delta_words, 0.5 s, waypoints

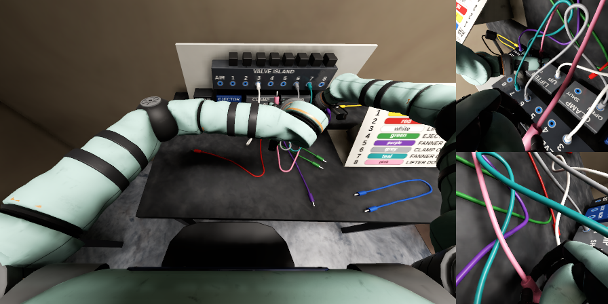R 331 495 492, 27 91 32, -96 26 8, 4, tips 14 27 90, 15 48 92, 5 39 52. L 142 310 379, -46 32 83, -89 -23 -40, 3, tips 15 -27 89, 15 -48 91, 6 -37 53. Base. Head 0 52. Camera 540, 0 84 54, 100 0 0

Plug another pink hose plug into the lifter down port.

R left 4 down 6 away 19 ccw 4 tipleft 3 close 4t501509496i502492496m500500500 L right 0 close 3t500494498i501506497m500500500 B500500500
